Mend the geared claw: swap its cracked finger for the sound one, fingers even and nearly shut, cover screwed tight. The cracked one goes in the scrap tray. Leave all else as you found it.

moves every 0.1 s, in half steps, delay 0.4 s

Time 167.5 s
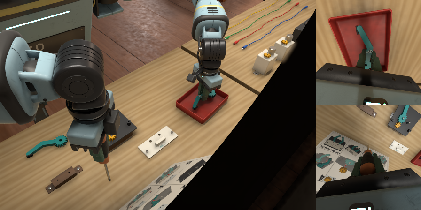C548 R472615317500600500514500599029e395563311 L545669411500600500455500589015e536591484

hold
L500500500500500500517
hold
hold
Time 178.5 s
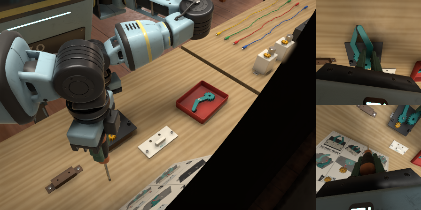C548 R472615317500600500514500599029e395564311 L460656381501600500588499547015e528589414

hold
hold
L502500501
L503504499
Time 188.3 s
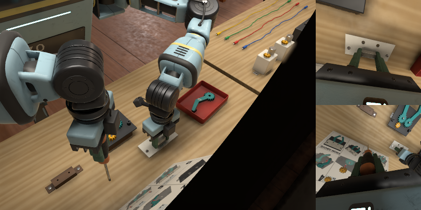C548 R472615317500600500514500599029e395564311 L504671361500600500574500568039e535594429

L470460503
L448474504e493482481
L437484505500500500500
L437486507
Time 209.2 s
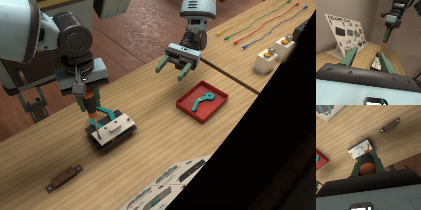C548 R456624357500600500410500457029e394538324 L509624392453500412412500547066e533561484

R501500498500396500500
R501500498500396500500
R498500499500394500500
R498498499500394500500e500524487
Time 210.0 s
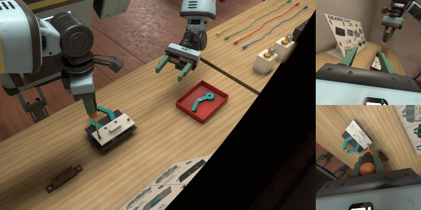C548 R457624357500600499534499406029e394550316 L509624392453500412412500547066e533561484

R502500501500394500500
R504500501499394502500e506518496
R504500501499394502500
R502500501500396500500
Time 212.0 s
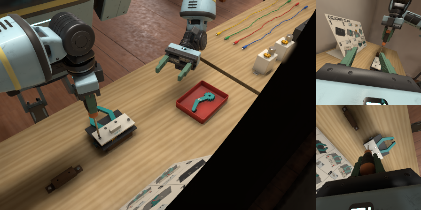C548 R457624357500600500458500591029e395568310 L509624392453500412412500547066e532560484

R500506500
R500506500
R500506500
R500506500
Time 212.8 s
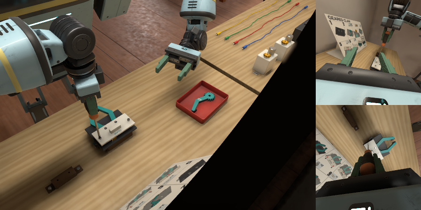C548 R457626357500600501458499591029e395569310 L509624392453500412412500547066e532561484

R501502496500574500500
R501502496500594500500
R501502498498604499500e499480504
R499502497498606499500
R498502499498608499500
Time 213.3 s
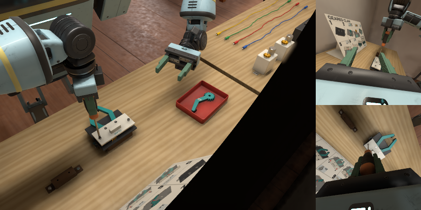C548 R457626357500600500474500596029e395569310 L509624392453500412412500547066e532561484

R497502497500606500500e500480506
R501502498499606502500
R500502500499604502500
R499502502497606501500
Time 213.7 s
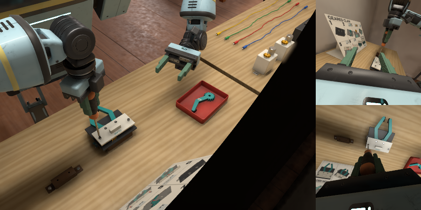C548 R457626357500600501545499589029e395566311 L509624392453500412412500547066e532561484

R497502503498606499500e499476508
R498502499500606500500
R499502502500604500500
R497502501500606500500e499474510
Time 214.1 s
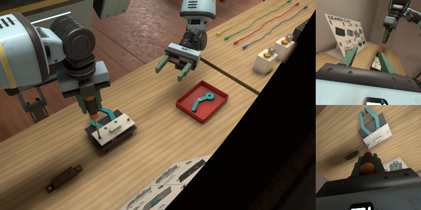C548 R457626357500600501595500531029e395562312 L509624392453500412412500547066e533561484

R498502499500606500500
R499502502500606500500
R499502502500604500500
R499502502500604500500e504472514
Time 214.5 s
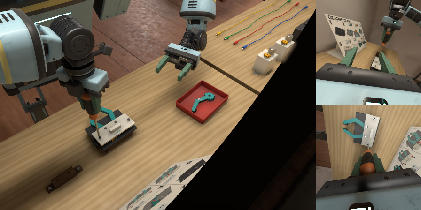C548 R457626357501600500589499454029e394558313 L509624392453500412412500547066e532561484

R501502503500606500500
R501502503500606500500
R501502503500604500500e502472520
R502502501500606500500
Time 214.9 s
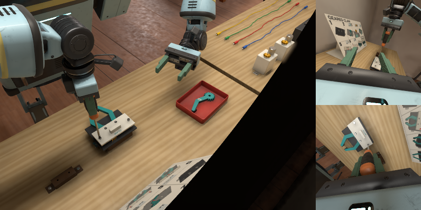C548 R457626357501600499531499405029e394553315 L509624392453500412412500547066e532561484

R502502501500602500500
R502502501500584500500
R503502499500560500500
R503502499500532500500
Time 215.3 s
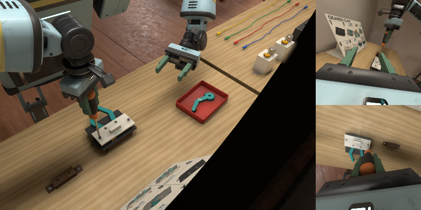C548 R457626357500600499455499411029e394546319 L509624392453500412412500547066e533561484

hold
R497502501499502497500
hold
hold
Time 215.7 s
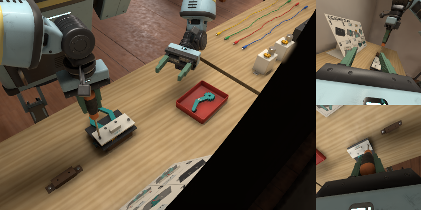C548 R457626357499600500411499454029e395542322 L509624392453500412412500547066e533561484

R501496498
R501492498
R500488500
R499488502
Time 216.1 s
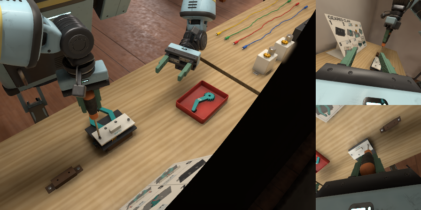C548 R457626357500600499409500459029e395541322 L509624392453500412412500547066e533561484

hold
R500496500
hold
hold
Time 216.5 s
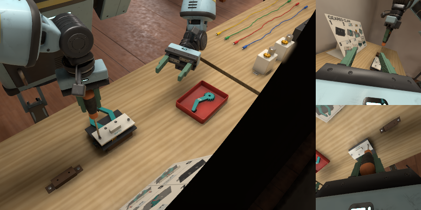C548 R457625357500600499409500459029e394541322 L509624391453500412412500547066e533561484

R500500500500478500500e503502499
R500500500500452500500
R498502499500426500500
R500504500499406502500
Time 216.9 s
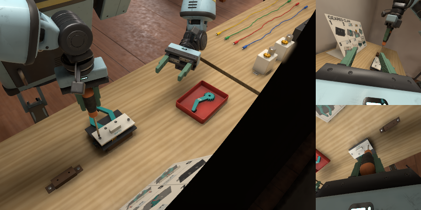C548 R457623357500600499409500459029e394540322 L509624391453500412412500547066e532561484

R501500498500396500500
R500500500500396500500e499528485
R500500500500396500500
R502500501499394502500
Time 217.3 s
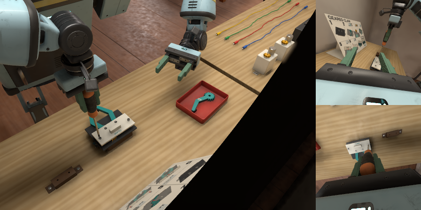C548 R456624357500600499427500432029e394543320 L509624392453500412412500547066e533561484

R501496498500394500500e500524487
R499500497500394500500
R501500498500394500500
R502502501499394502500e503524490
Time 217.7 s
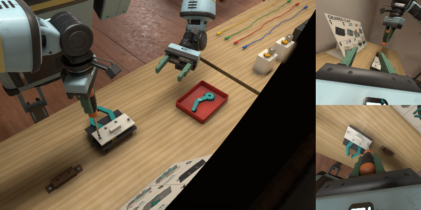C548 R457624357500600499505499400029e394549317 L509624392453500412412500547066e532561484

R501500498500394500500
R500500500500396500500e502520494
R503502499501396503500
R503500499499394502500e504518495
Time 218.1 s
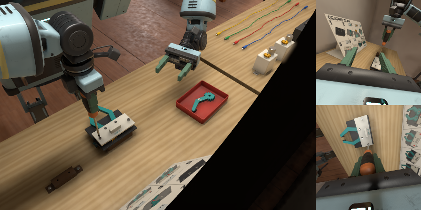C548 R457624357501600499567499426029e394555314 L509624392453500412412500547066e532561484

R503498499500394500500
R500500500500394500500
R497504501500394500500e502520494
R500500500500394500500
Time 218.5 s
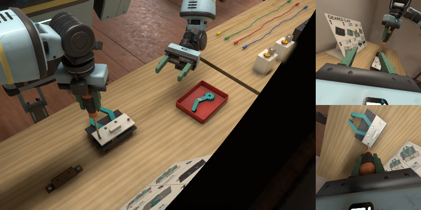C548 R457624356500600500600500505029e394560312 L509624392453500412412500547066e532561484

R500500500500396500500
R503500503499396502500
R502498501500394500500e504510499
R499500502500396500500
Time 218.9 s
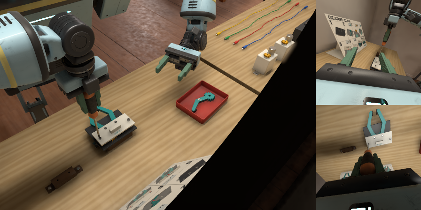C548 R457624356500600500574500568029e395564311 L509624392453500412412500547066e533561484

R497500501500416500500
R500498500500440500500
R500500500500468500500
hold
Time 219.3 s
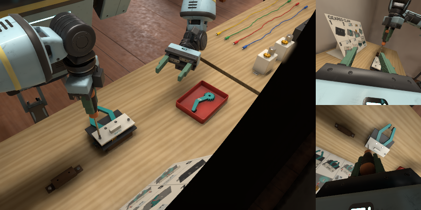C548 R457624356500600500495500600029e395568311 L509624392453500412412500547066e533561484

R500498500500498500500
hold
R500500500
hold
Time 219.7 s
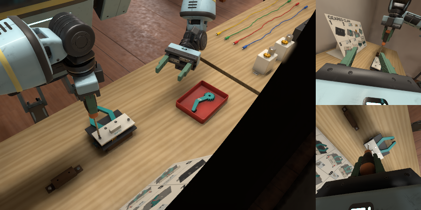C548 R457624357500600500459500591029e395570310 L509624391453500412412500547066e532561484

R500502500
R500502500
R499504502
R499506502
R499508502
R498508499
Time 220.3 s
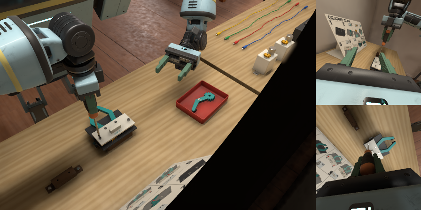C548 R457624357500600500458500591029e395570310 L509624392453500412412500547066e532561484

R498506499
R499504497
hold
hold
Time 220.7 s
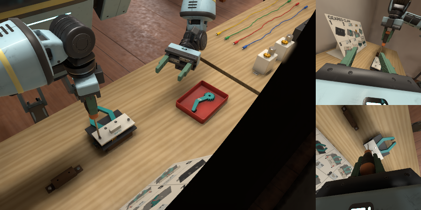C548 R457625357500600500458500591029e396571310 L509624392453500412412500547066e532561484

R503504499499522502500
R503504499499548502500e503488505
R502504501497574501500 Le501496496
R498506499498594499500e499486502
R498506499498604499500
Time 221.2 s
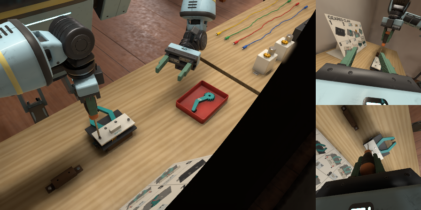C548 R457626357500600501458499591029e395571310 L509624392453500412412500547066e532561484

R499506496500606500500
R499506497500606500500e497484503
R497506497500606500500
R497504497500606500500
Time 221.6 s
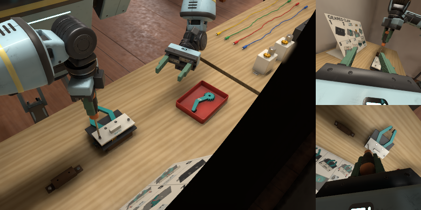C548 R457626357500600500508500600029e396569311 L509624392453500412412500547066e533561483

R501504498499606502500
R501504498499606502500e502478507
R497504501498606499500
R497504501498606499500
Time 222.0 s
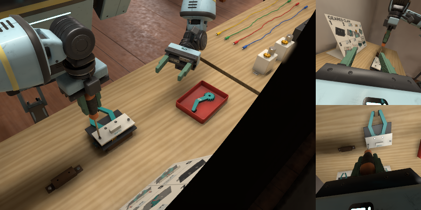C548 R457626357501600500576499565029e395565311 L509624392453500412412500547066e533560484

R498504499500606500500
R500504500500606500500e499478508
R497504501500606500500
R497504501500606500500
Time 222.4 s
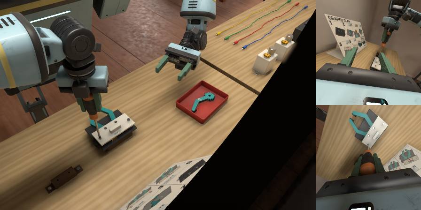C548 R457626357501600500600499492029e394562312 L509624392453500412412500547066e533560484

R497504501500604500500e501476511
R501504503499606502500
R501504503499606502500
R499504502500604500500e502474513
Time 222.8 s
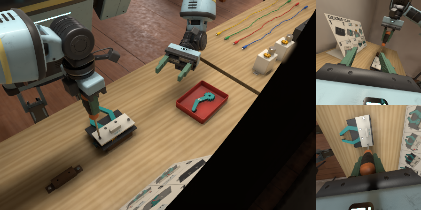C548 R457626357501600500572499431029e394558313 L509624392453500412412500547066e533560483

R501504503500606500500
R501504503500606500500
R501504503500602500500
R499504502501584498500e500476515
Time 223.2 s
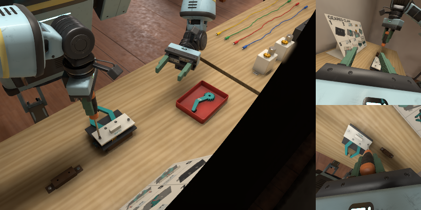C548 R457626357500600499502499400029e394553315 L509624392453500412412500547066e532560484

R501504503500560500500
R501504503500532500500
hold
R500504500
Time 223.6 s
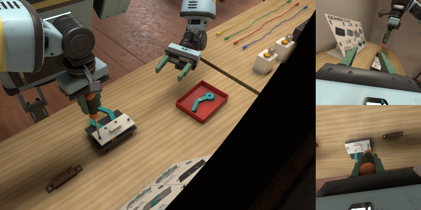C548 R457626357500600499424499435029e395547319 L509624392453500412412500547066e533560484

hold
hold
R500500500
R500496500
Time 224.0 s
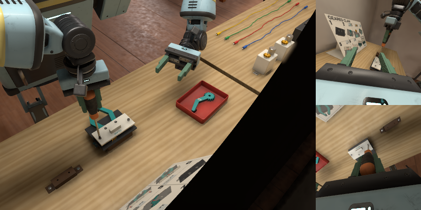C548 R457626357499600499409499459029e395544321 L509624392453500412412500547066e533560484

R500492500
R500488500
hold
hold
hold
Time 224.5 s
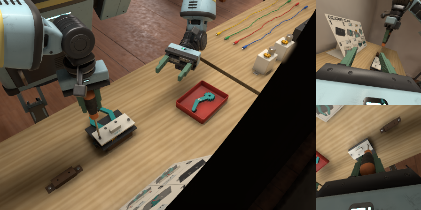C548 R457625357500600499409499458029e395544320 L509624391453500412412500547066e533560484

R500498500500478500500
R498498499500454500500
R499500496502426501500
R501500496502406501500e499524485
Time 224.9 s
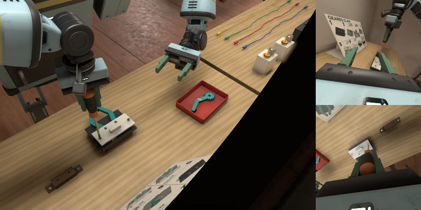C548 R457624357500600499409499458029e394544320 L509624392453500412412500547066e533560484

R500502500500398500500
R499500502500396500500
R500500500500396500500
R501500498500394500500e500524487
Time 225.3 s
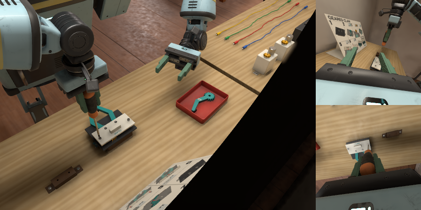C548 R457624357500600500434499425029e394547318 L509624392453500412412500547066e533560484

R499500497500394500500
R500498500500396500500
R497500501500396500500
R500500500500394500500e502518494
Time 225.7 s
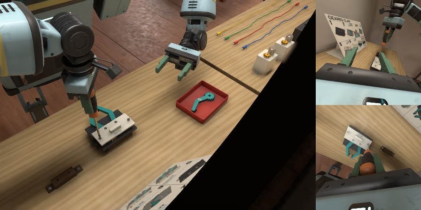C548 R457624357500600499495499400029e394553315 L509624392453500412412500547066e533560484

R500500500500394500500
R501500498500394500500
R501500498500394500500
R504500499499396502500e505516497
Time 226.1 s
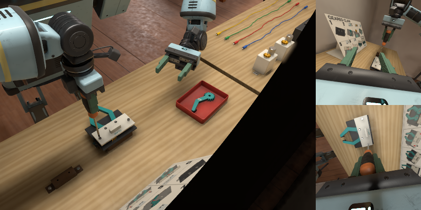C548 R457624357501600499574499433029e394558313 L509624392453500412412500547066e533560484

R504500499499394502500
R502498501500394500500
R499500502500394500500
R498500499500396500500e503512499
